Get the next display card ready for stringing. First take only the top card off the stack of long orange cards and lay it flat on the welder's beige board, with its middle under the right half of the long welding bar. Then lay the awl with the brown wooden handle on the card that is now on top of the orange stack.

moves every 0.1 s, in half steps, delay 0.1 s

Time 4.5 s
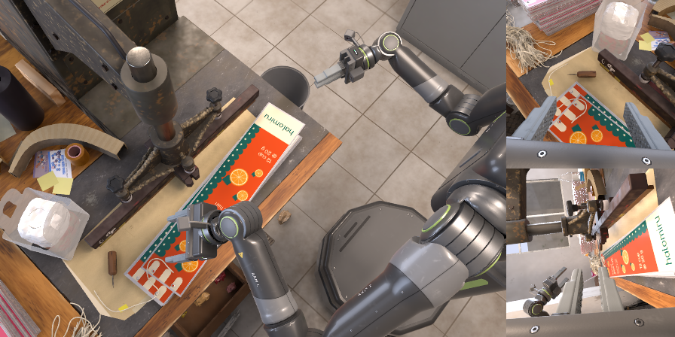C569 R549758411412518457516598508018e654761389 L459744299428570498498500600080e533724238

R504536500e498538502 L504536500e498542504
R504536500e496538502 L504536500e499542506
R502538500e496538502 L502536500e499544506
R502540500e496538502 L502536500e499544506
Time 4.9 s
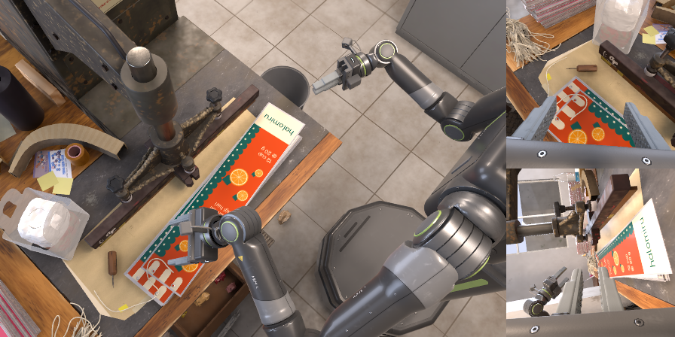C569 R549767411412518457516598508018e654770389 L460753299428570498498500600080e533733238

R502538500e496538502 L502538500e498544504
R502536500e497538504 L504536500e498542504
R502536500e497538504 L504536500e498542504
R502538500e496538502 L502536500e498542504
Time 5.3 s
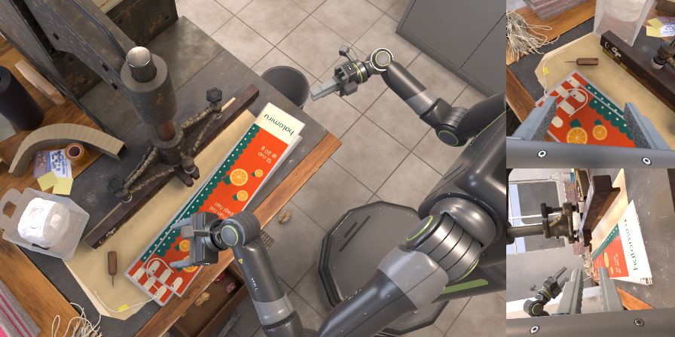C569 R549776411412518457516598508018e654779389 L459761299428570498498500600080e533741238

R504538500e498538502 L502536500e499544506
R504538500e498538502 L504536500e499544506
R502536500e497538504 L504536500e498542504
R502532500e497538504 L502530500e496538502
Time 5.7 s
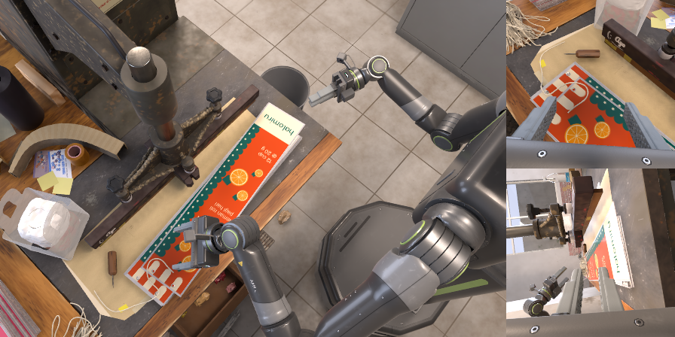C569 R549785411412518457516598508018e654788389 L459770299428570498498500600080e533750239

R502524500e497536504 L502522500e492532503
R502514500e497524504 L502514500e494522503
R502506500
hold
